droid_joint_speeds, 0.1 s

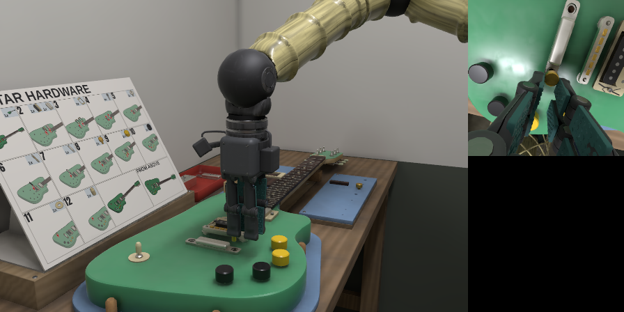R joints 117 34 59 112 -74 -69 -104, 674 -79 98, 0 0 -100, -11 -99 0, 16. Torso joints 634. Base. Camera 469 568 379, 32 -92 -24, -94 -33 0

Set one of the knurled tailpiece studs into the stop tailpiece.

[0.00, 0.01, -0.02, 0.02, -0.02, 0.02, 0.01, 0.90, 0.001, 0.000, 0.000, 0.00]
